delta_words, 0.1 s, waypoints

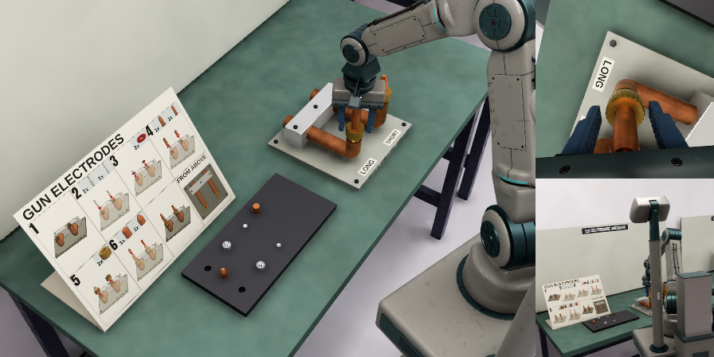R 168 1035 1073, 1 100 -1, -99 1 14, 52. Camera 1979, -2 75 66, 100 3 0

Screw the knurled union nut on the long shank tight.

R right 0 ccw 18
